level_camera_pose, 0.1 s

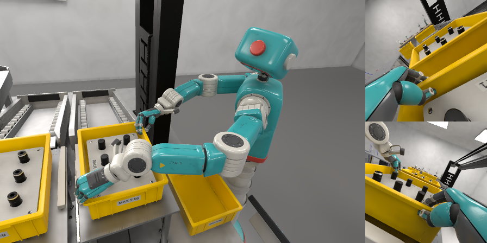R -77 426 539, -15 73 -67, -86 -43 -28, 0, tips 8 27 81, 13 36 83, 3 35 82, -9 34 81, -14 37 73. L -171 432 314, -35 92 20, 81 19 56, 0, tips 9 -24 82, 14 -35 82, 1 -34 82, -8 -36 80, -18 -47 72. Camera 700, 7 56 82, 99 -12 0
R481606385485573433414457472000t500500500i500500500m500500500r500500500l500500500 L457608329465592520581519556000t500500500i500500500m500500500r500500500l500500500

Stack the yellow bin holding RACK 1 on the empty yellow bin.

R481607385486572432413458474000t509532475i498479488m500490494r502493496l495496499 L457608328464591519580519556000t507465474i498518490m502508495r501506497l500501500
